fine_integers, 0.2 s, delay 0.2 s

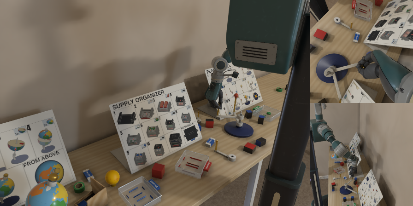R 281 -353 135, -20 -45 -87, 25 84 -49, 0, tips 17 47 122, 25 53 125, 6 47 124, -10 43 56, -22 42 51. Base. Camera -135 749 709, 55 -72 -44, -80 -60 -2
28057,-35252,13521,-4427,-28829,7411,0,1653,4714,12192,2459,5256,12497,614,4707,12357,-996,4333,5571,-2188,4188,5090,0,0,0

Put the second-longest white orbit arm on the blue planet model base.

28039,-35137,11332,-4428,-28826,7415,0,1710,5911,11662,2170,4474,12171,535,4204,12006,-1009,4361,5552,-2150,4175,5113,8,11,-2
